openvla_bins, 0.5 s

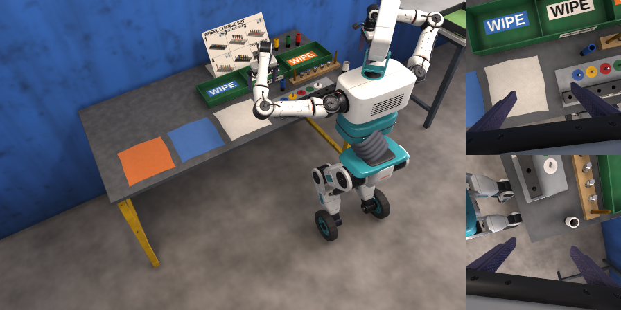R 738 -561 2062, 9 65 75, -3 -75 66, 128. L 154 -378 1955, 0 49 87, 92 -34 19, 128. Base. Camera 2264, -8 -65 -76

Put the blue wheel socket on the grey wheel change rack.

128 128 128 128 128 128 255 128 128 128 128 128 128 255 151 131 176
